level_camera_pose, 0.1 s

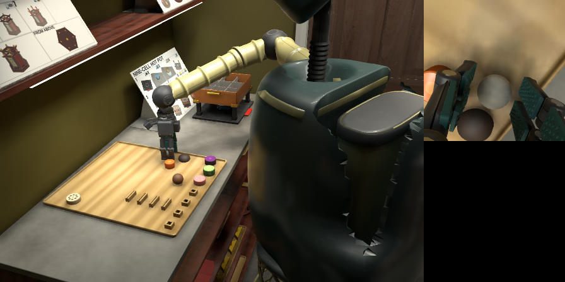R -190 793 1394, 1 100 0, 9 0 100, 51. Base. Camera 828, -1 47 88, 100 3 0
R452698598501600500509500600051 B500500500

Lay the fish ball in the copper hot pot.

R452698599501600500509500600031
